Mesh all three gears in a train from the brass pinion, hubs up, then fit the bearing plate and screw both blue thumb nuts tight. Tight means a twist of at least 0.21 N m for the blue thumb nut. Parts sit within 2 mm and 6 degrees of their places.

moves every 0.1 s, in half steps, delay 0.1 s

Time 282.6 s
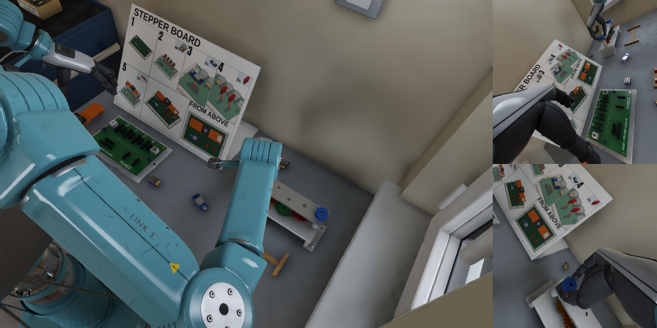C554 R518670360500600500526500597013t517528624i515566625m507544570e496610267 L413655401500600500405500467096t515512623i521394624m504394625e322631392

Rt501495500i499504500
Rt496496500i503503500
Rt489500500i510500500
Rt483505500i515495500
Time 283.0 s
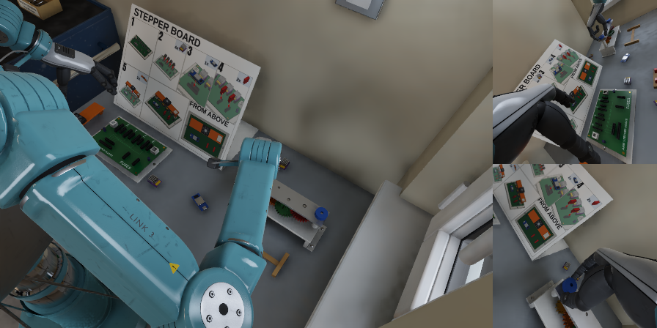C554 R518670360500600500526500597019t513523625i519570625m507544570e496610267 L413655401500600500405500467096t515512623i521394624m504394625e322631392

Rt485508500i515493500
Rt492509499i507492499
Rt501509499i500491498
Rt507510499i495490498
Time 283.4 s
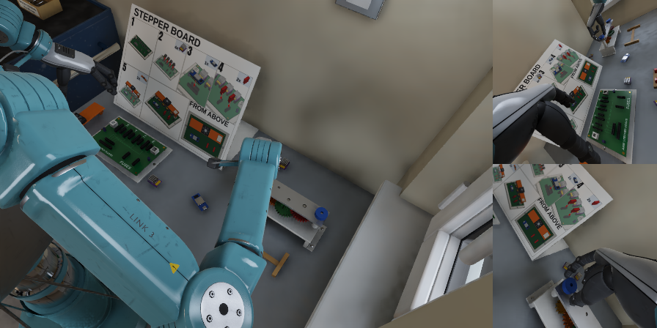C554 R518670360500600500526500597005t499533624i531561624m507544570e496610267 L413655401500600500405500467096t515512623i521394624m504394625e322631392

Rt509506500i495492498
Ri495494499
Rt508504500i495495498
Rt508504499i494495498
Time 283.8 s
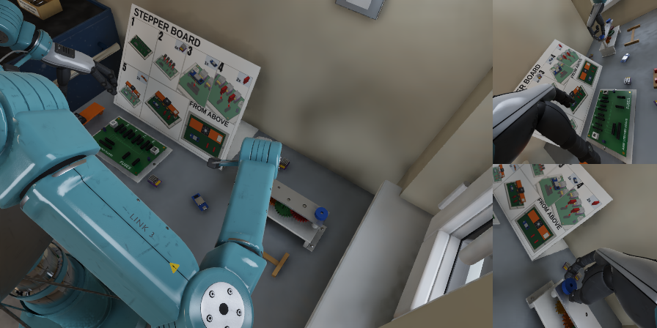C554 R518670360500600500526500597004t503534624i529560625m507544570e496610267 L413655401500600500405500467096t515512623i521394624m504394625e322631392

Rt510504498i493495497
Rt511504498i493495497
Rt511505498i492494497
Rt510507498i493493498
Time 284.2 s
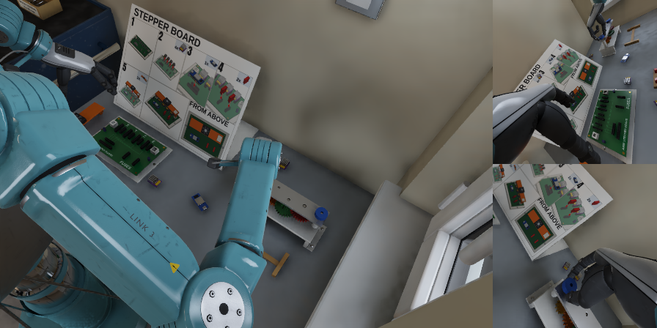C554 R518670360500600500526500597010t510529624i521565625m507544570e496610267 L413655401500600500405500467096t515512623i521394624m504394625e322631392

Rt509508498
Rt505499500i497501500
Rt503497500i498503500
Rt502495500i499505500
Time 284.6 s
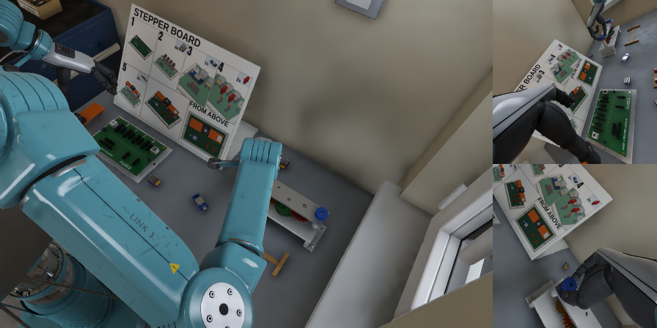C554 R518670360500600500526500597014t516527625i515567625m507544570e496610267 L413655401500600500405500467096t515512623i521394624m504394625e322631392

Rt499496500i501504500
Rt492498500i507502500
Rt485503500i514497500
Rt483507500i516493500
